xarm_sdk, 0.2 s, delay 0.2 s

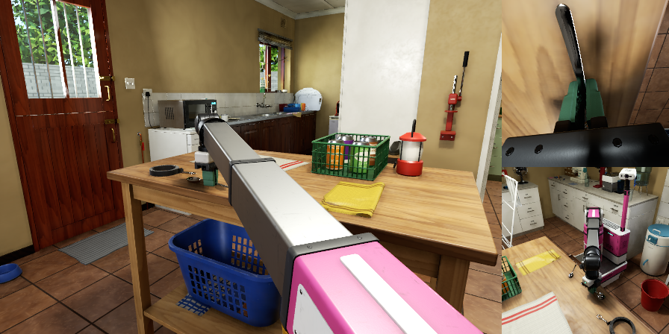R 618 831 913, 0 0 -100, -99 -12 0, 7. Camera -114 213 1186, 82 52 -23, 53 -85 -1
arm.set_servo_cartesian([617.7, 831.1, 912.7, 179.8, -0.1, -82.9])
arm.set_gripper_position(65)

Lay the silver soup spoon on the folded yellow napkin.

arm.set_servo_cartesian([621.3, 816.9, 954.2, 179.8, -0.2, -85.9])
arm.set_gripper_position(0)
